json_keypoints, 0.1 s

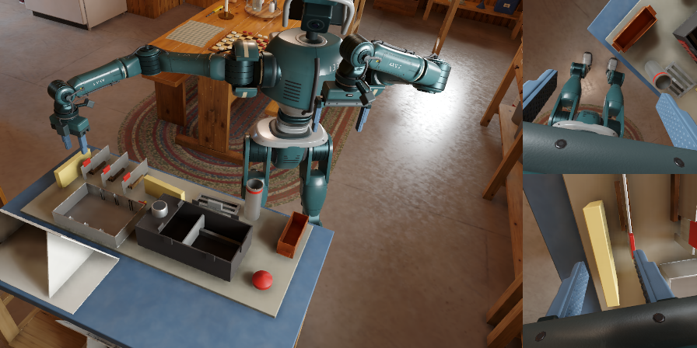R 106 -764 124, 0 1 -100, 46 89 1, 51. L 417 -11 418, 0 0 -100, 0 -100 0, 110. Base. Camera 1257 -388 1000, -74 17 -65, 14 99 9
{"right": {"points": [105.5, -764.5, 244.4, 89.3, -795.3, 124.2, 121.8, -732.4, 124.6]}, "left": {"points": [416.5, -11.4, 538.5, 416.5, -76.5, 418.5, 416.5, 53.5, 418.5]}, "base": [0.0, 0.0, 0.000]}

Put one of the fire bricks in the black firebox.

{"right": {"points": [103.4, -771.5, 231.2, 90.6, -793.7, 111.2, 116.6, -749.5, 111.2]}, "left": {"points": [416.6, -11.0, 538.1, 416.6, -76.0, 418.1, 416.6, 54.0, 418.1]}, "base": [-0.1, 0.1, 0.000]}
